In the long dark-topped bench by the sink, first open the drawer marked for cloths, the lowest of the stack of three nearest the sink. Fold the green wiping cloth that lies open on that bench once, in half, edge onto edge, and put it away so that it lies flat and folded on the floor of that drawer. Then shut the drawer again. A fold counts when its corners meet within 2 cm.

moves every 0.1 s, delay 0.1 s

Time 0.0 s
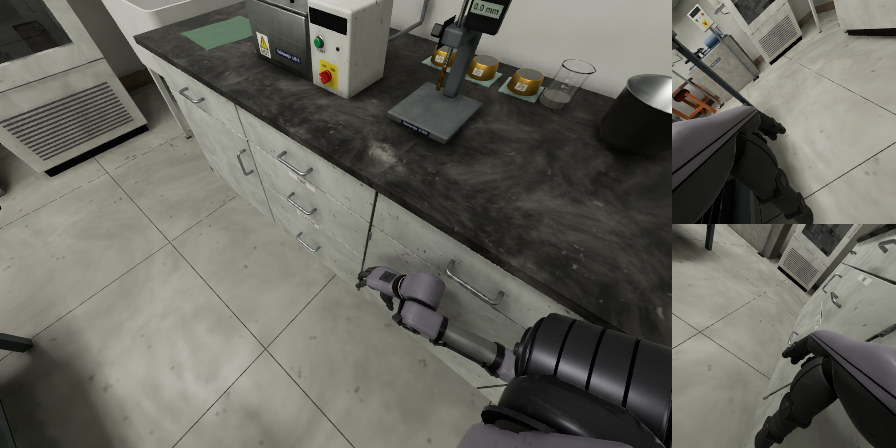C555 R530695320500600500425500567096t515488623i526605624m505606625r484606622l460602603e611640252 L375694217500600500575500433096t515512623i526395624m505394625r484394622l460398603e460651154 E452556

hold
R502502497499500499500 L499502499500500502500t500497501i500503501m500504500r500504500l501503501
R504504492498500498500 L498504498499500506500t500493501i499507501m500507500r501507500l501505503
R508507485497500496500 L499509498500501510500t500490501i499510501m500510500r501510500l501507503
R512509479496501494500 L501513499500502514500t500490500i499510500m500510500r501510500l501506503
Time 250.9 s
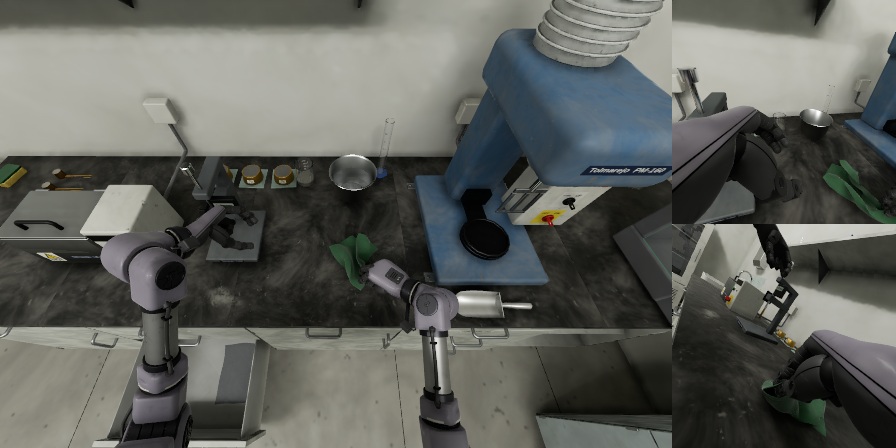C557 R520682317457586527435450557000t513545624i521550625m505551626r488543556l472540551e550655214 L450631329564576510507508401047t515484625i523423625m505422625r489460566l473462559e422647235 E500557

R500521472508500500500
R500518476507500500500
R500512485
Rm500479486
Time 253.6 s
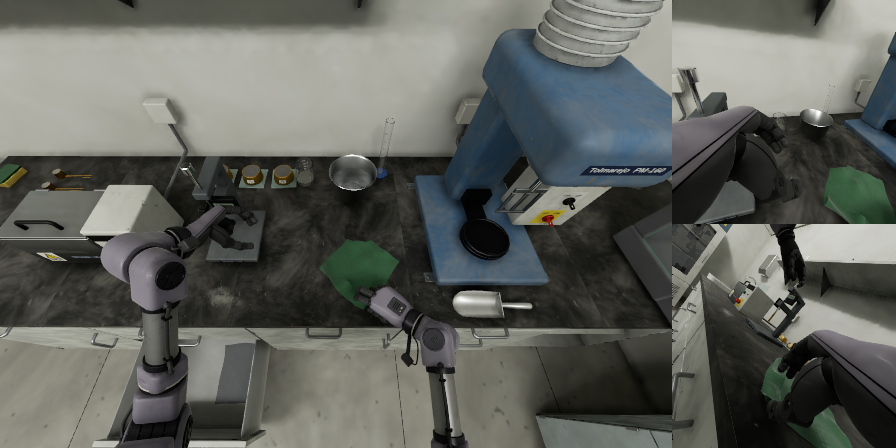C557 R522688305457583536435444551041t515519624i523576625m505575625r489540566l473538559e553656197 L450631329564576510507508401047t515484625i523423625m505422625r489460566l473462559e422648235 E500557

R510476492
R515476488
R524477482
R531477476
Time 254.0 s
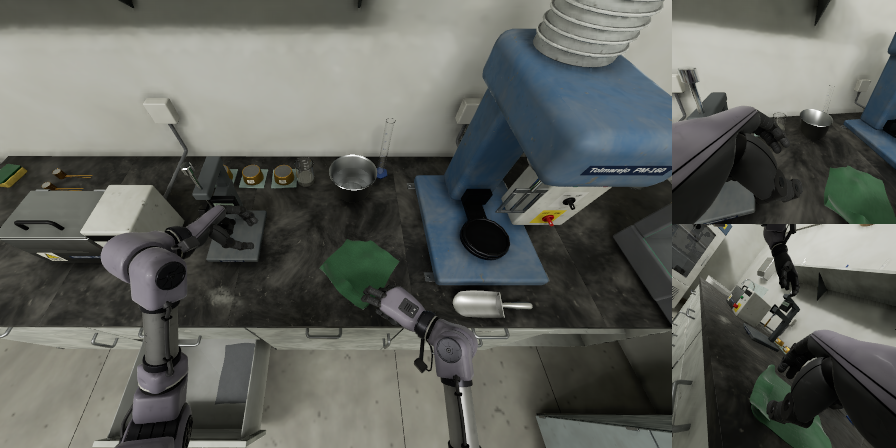C557 R527679300457583536435444551041t515519624i523576625m505575625r489540566l473538559e558656193 L450631329564576510507508401047t515484625i523423625m505422625r489460566l473462559e422648235 E500557

R536477472
R534479473
R530481477
R522486483
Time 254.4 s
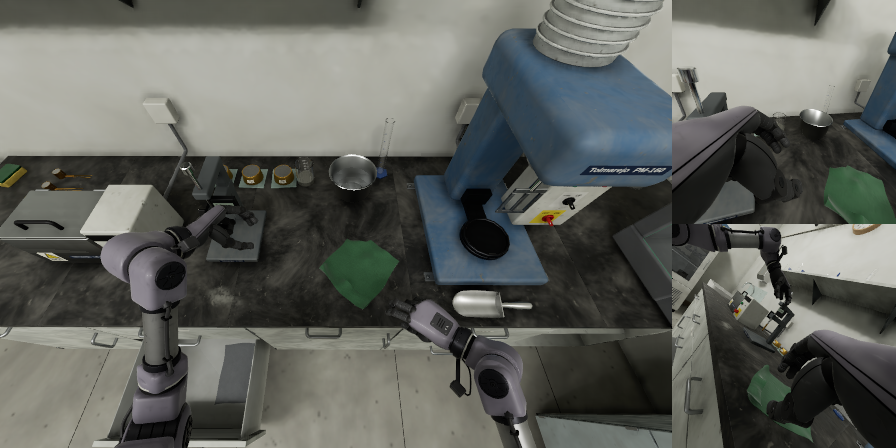C557 R541669289457583536435444551041t515519624i523575625m505575625r489540566l473538559e585648182 L450631329564576510507508401047t515484625i523423625m505422625r489460566l473462559e422647235 E500557

R511493491
hold
hold
hold
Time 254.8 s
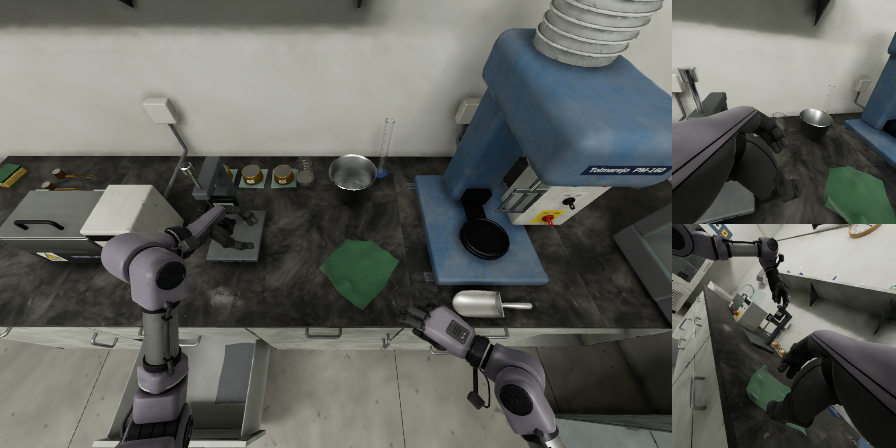C557 R545666285457583536435444551041t515519624i523575625m505575625r489540566l473538559e601639178 L450631329564576511507508401047t515484625i523423625m505422625r489460566l473462559e422648235 E500557

R502507493497500499500
R503515484493501498500
R503523474489502496500
R504528467486502494500
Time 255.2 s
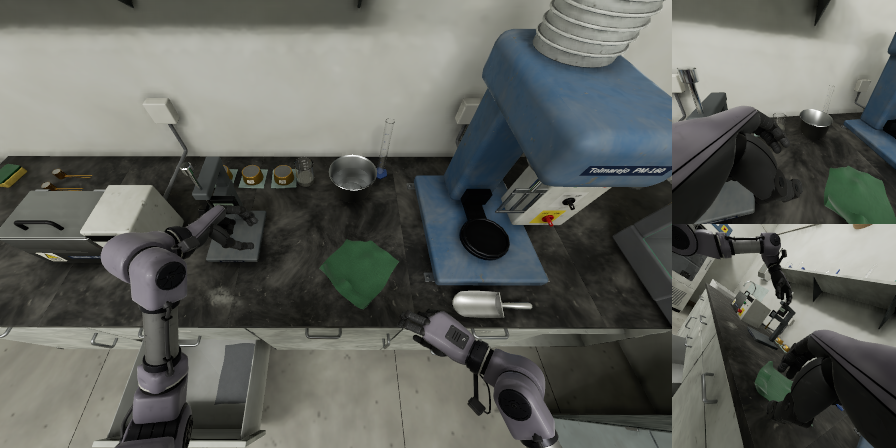C557 R546669282458585533434447554041t515519624i523575625m505575625r489540566l473538559e600639176 L450631329564576511507508401047t515484625i523423625m505422625r489460566l473462559e422648235 E500557

R506530464484503493500
R508530463484504493500
R509527463484505493500
R510525465484506493500
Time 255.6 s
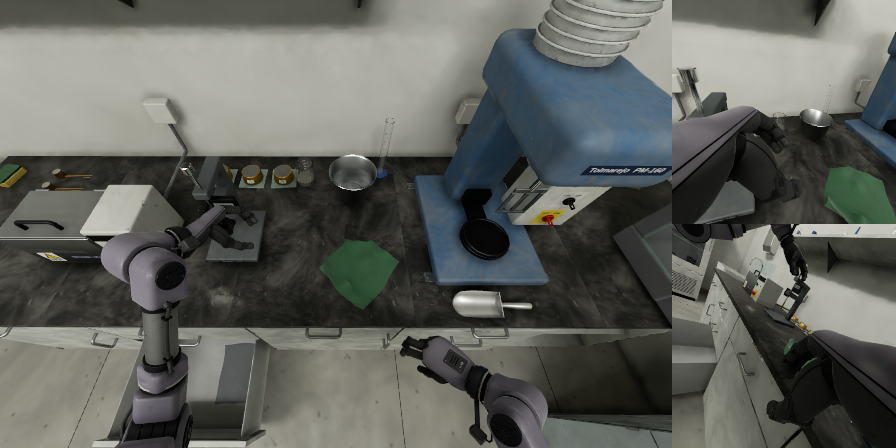C557 R549683265468594513433468568041t515519624i523575625m505575625r489540566l473538559e595637166 L450631329564576510507508401047t515484625i523423625m505422625r489460566l473462559e422648235 E500557

R511522467485507492500
R511520470486507492500
R511519471486508492500
R512517472486509492500
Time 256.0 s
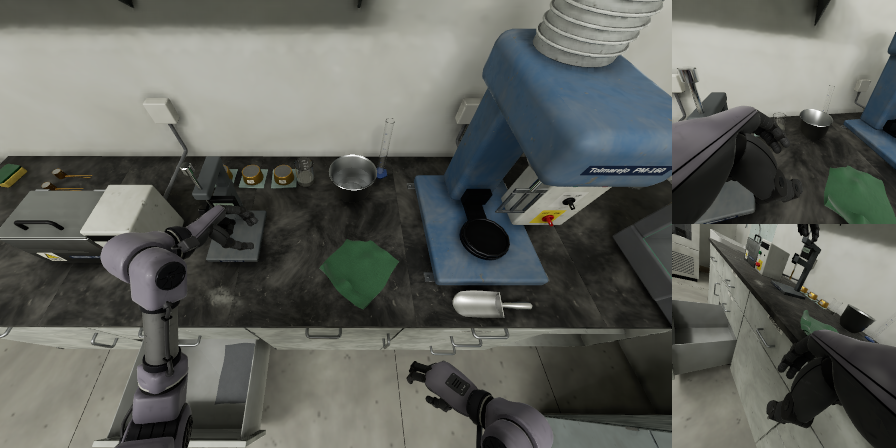C557 R554692251479598495439491579041t515519624i523575625m505575625r489540566l473538559e589634157 L450631329564576510507508401047t515484625i523423625m505422625r489460566l473462559e422647235 E500557

R512514475487510491500
R512513476488510491500
R511511479489511491500
R511510481490512491500
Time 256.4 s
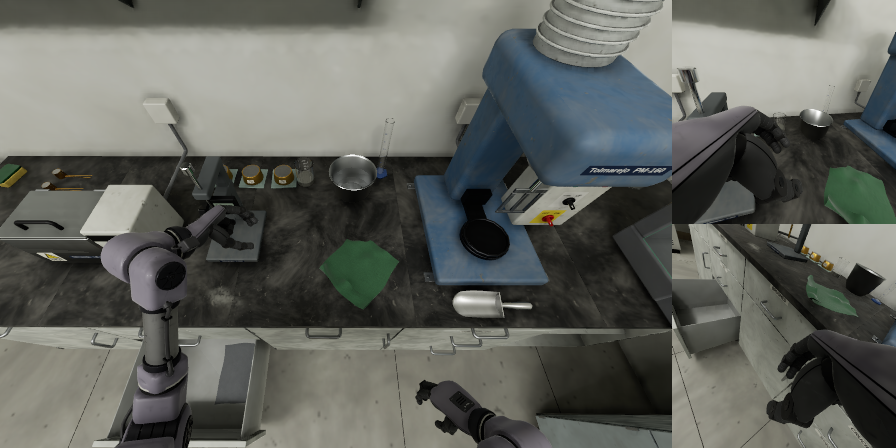C557 R559699240488597479451513586041t515519624i523575625m505575625r489540566l473538559e581633151 L450631329564576511507508401047t515484625i523423625m505422625r489460566l473462559e422648235 E500557

R510509483491513491500
R510508484491512491500
R509506486492513492500
R509505488492514492500
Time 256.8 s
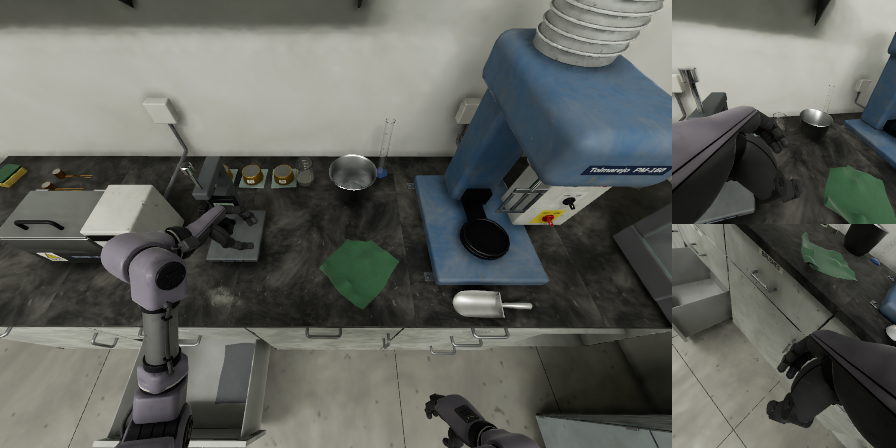C557 R564702232495594467471530591041t515519624i523575625m505575625r489540566l473538559e571633148 L450631329564576511507508401047t515484625i523423625m505422625r489460566l473462559e422648235 E500557

R507504490493514491500
R506503492494514491500
R504502495495512493500
R503501497497508495500
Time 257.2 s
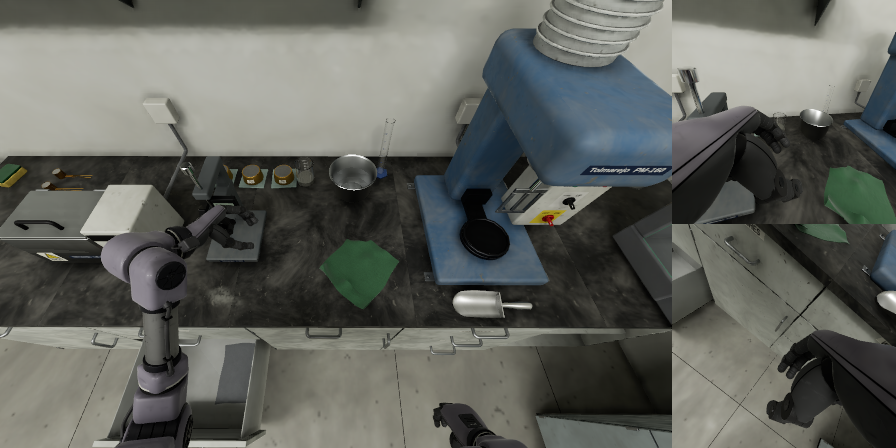C557 R567703228498591459494541591041t515519624i523575625m505575625r489540566l473538559e561634147 L450631329564576511507508401047t515484625i523423625m505422625r489460566l473462559e422648235 E500557

R502500499498504497500
hold
hold
R500500500
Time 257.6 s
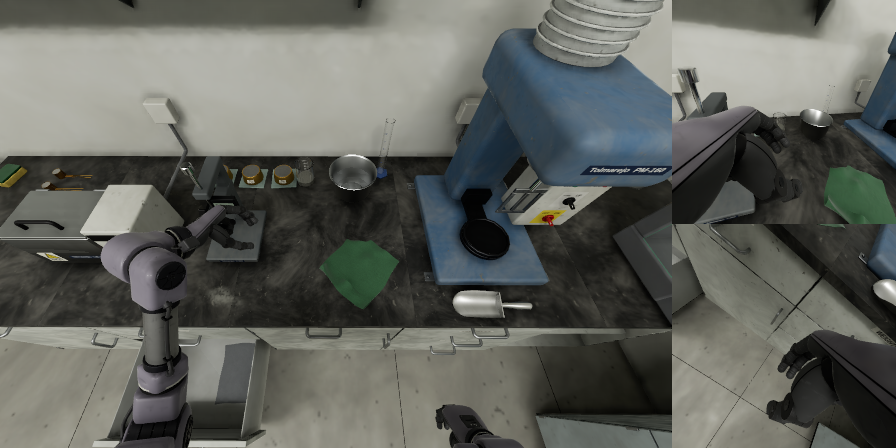C557 R568704227499590457500543590041t515519624i523575625m505575625r489540566l473538559e556635148 L450631329564576511507508401047t515484625i523423625m505422625r489460566l473462559e422648235 E500557

B500499500
B498494500
B496484500
B494471500
B493460499
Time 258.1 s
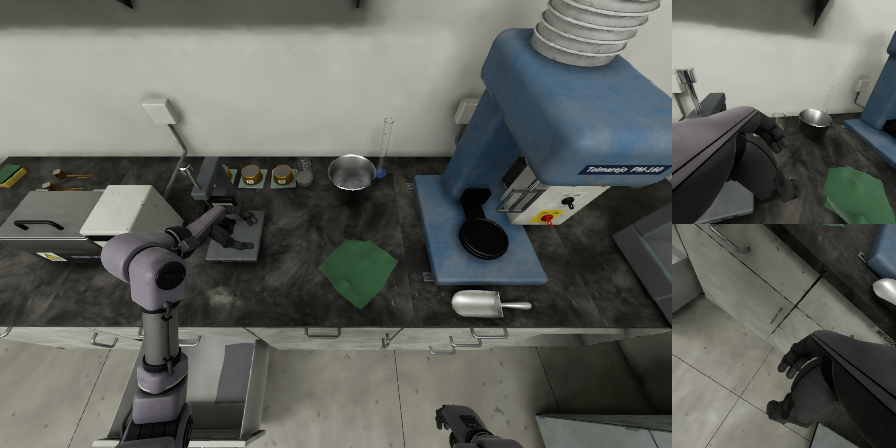C557 R567704227499590457500543590041t515519624i523575625m505575625r489540566l473538559e556635148 L450631330564576511507508401047t515484625i523423625m505422625r489460566l473462559e423648235 E500557

B490451499
B489444499
B487437500
B487435499
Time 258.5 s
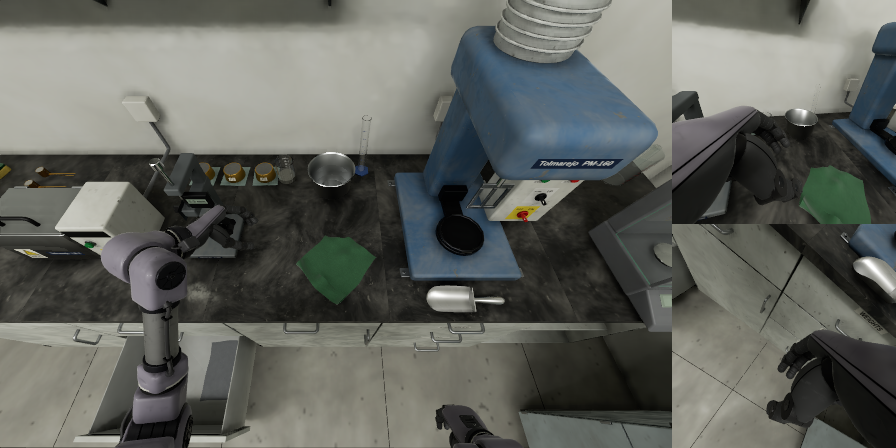C557 R567704227499590457500543590041t515519624i523575625m505575625r489540566l473538559e556635148 L450631329564576510507508401047t515484625i523423625m505422625r489460566l473462559e422648235 E500557

B487433499
B487435499
B488440499
B489446499
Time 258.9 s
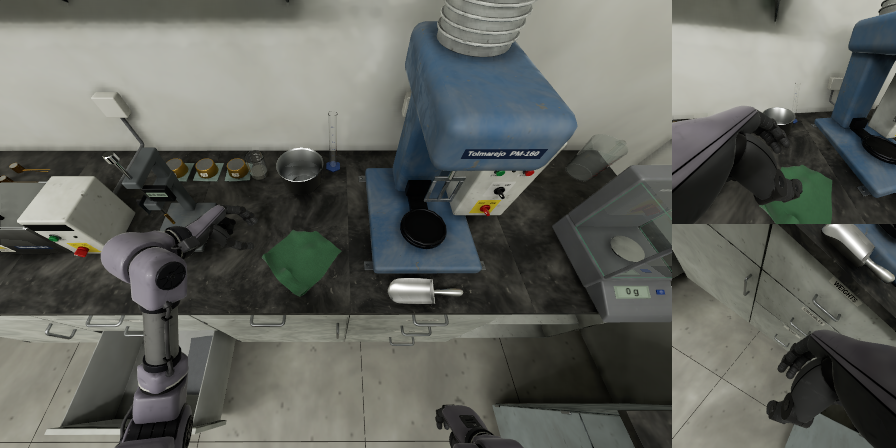C557 R568704227500590457500543590041t515519624i523575625m505575625r489540566l473538559e556635148 L450631329564576511507508401047t515484625i523423625m505422625r489460566l473462559e422648235 E500557

B490452500
B492462500
B495473500
B498486500
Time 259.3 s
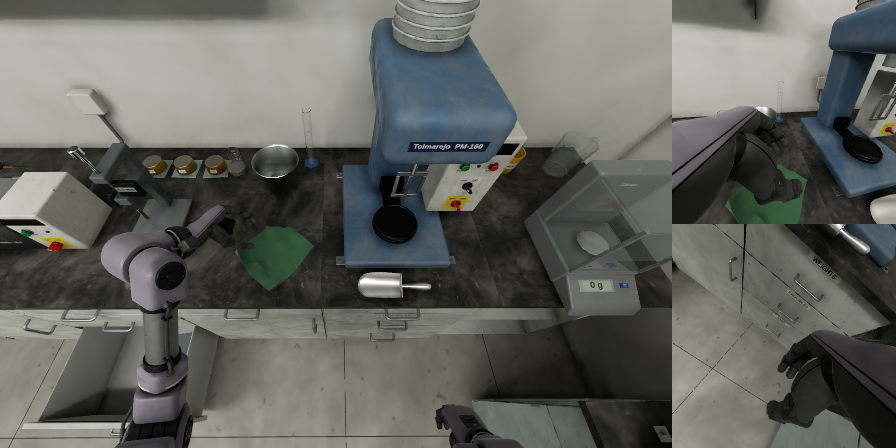C557 R568703227500590457500543590041t515519624i523575625m505575625r489540566l473538559e556635148 L450631329564576511507508401047t515484625i523423625m505422625r489460566l473462559e422648235 E500557

hold
hold
hold
hold
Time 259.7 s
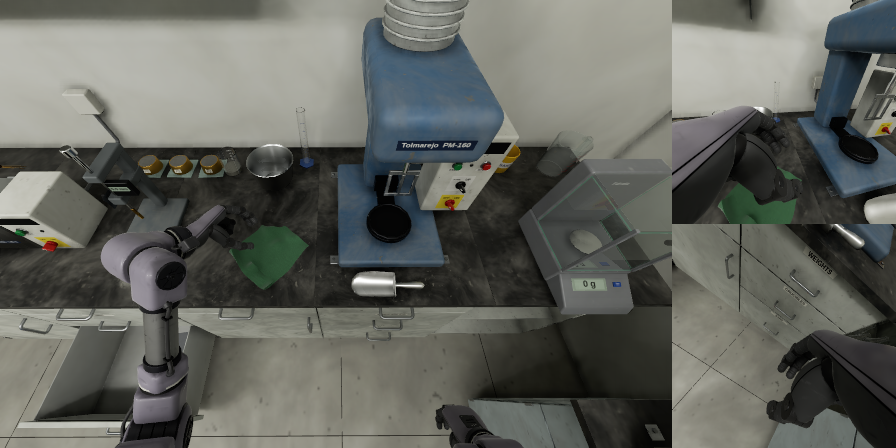C557 R568704227499590457500543590041t515519624i523575625m505575625r489540566l473538559e556635148 L450631329564576511507508401047t515484625i523423625m505422625r489460566l473462559e422648235 E500557

hold
hold
hold
R500502500 L500502500
R500508500e500508500 L500508500e500508500
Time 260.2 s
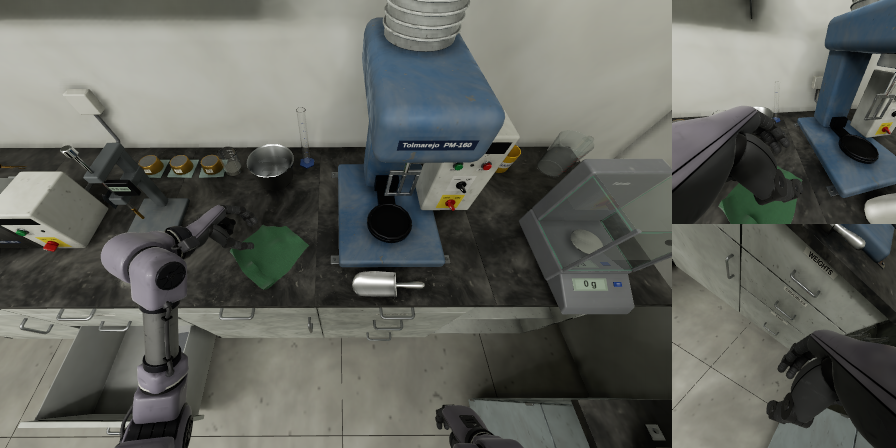C557 R568704227499590457500543590041t515519624i523575625m505575625r489540566l473538559e556635148 L450631329564576511507508401047t515484625i523423625m505422625r489460566l473462559e422648235 E500557

R500517500e500517500 L500517500e500517500
R500523500e500523500 L500523500e500523500
R500523500e500523500 L500523500e500523500
R500518500e500521499 L500518500e500520501
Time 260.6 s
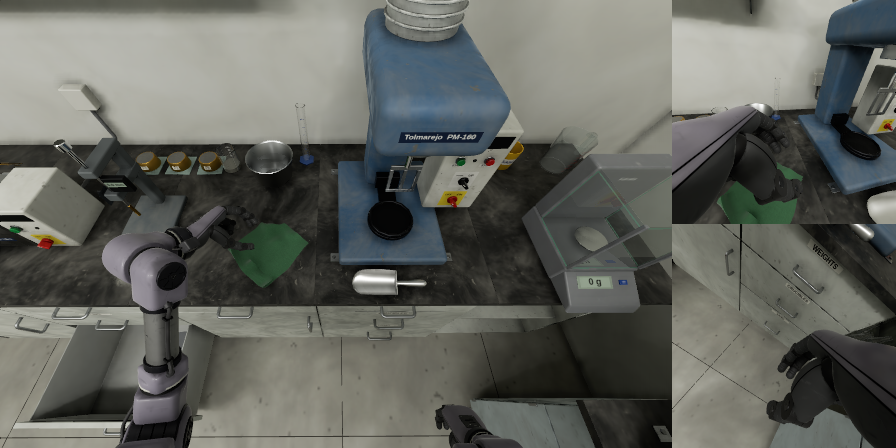C557 R568704227499590457500543590041t515519624i523575625m505575625r489540566l473538559e556635148 L450632329564576510507508401047t515484625i523423625m505422625r489460566l473462559e422648235 E500557

R500510500e500513499 L500510500e500512501
hold
hold
hold
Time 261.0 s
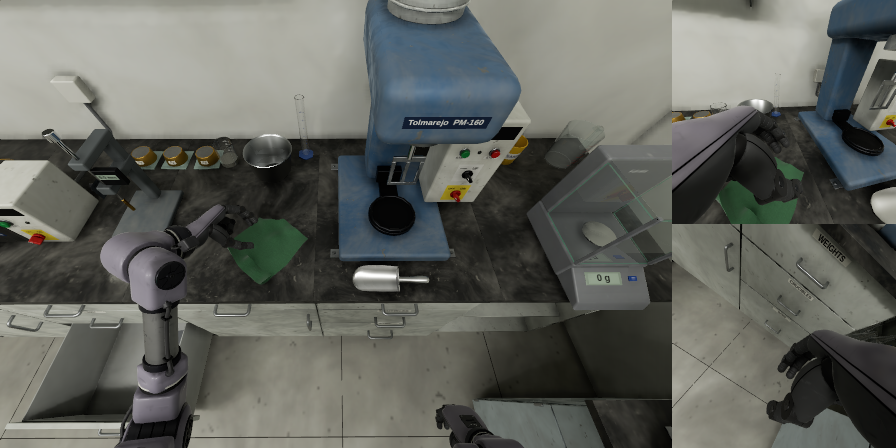C557 R568703227499590457500543590041t515519624i523575625m505575625r489540566l473538559e556635148 L450631329564576511507508401047t515484625i523423625m505422625r489460566l473462559e422647235 E500557

hold
L499507503501504504500t500499500m500501500
L498514507502508508500t500496500i500504500m500504500
L497519510502511510500t500492500i499507500m500508500
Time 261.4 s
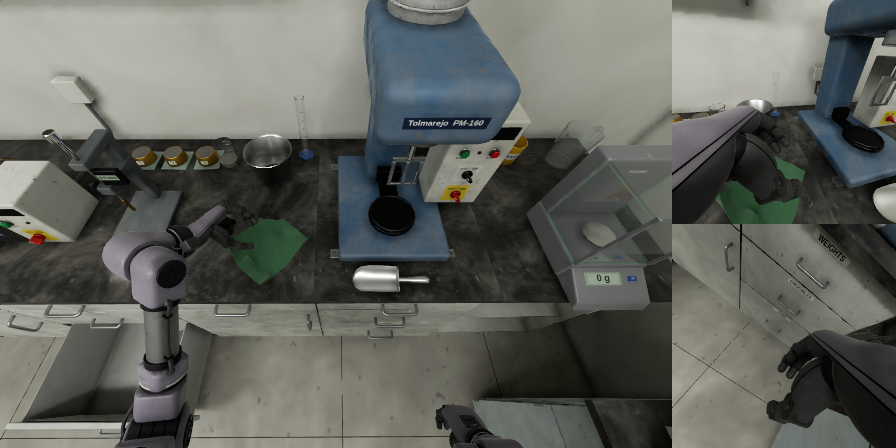C557 R568704227499590457500543590041t515519624i523575625m505575625r489540566l473538559e556635148 L450633330562578509503509400046t515484625i523423625m505423625r489460566l473462559e422647235 E500557

L496521511503512511500t500490500i499510500m500510500
L496522511503512512500t500499500i500501500m500501500
L497523511503512512500t501489497i500505499m500505498r500500499l500500499
L497522511503512512500t500499500i500501500m500502500r500499500l500500501
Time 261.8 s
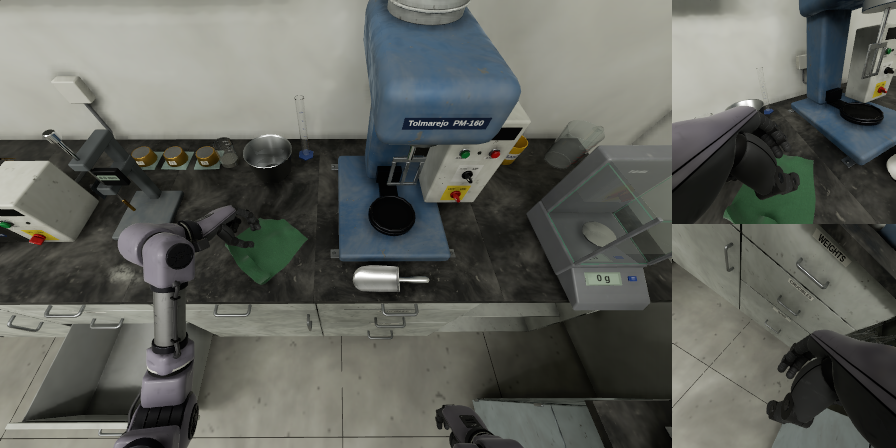C557 R568704227499590457500543590041t515519624i523575625m505575625r489540566l473538559e556635148 L448642334549587502484512402031t515476624i523430625m505430625r489460566l473462559e424646239 E500557

L496522511503512512500t500497500i500503500m500504500r500500501l500500501
L496522511503512512500i500503501m500502501r500500501
L496522510503512513500t501486496i499507498m500507497r500500498l500500498
L497521510503512512500t500501500i500500501m500501500r500500499l500500499
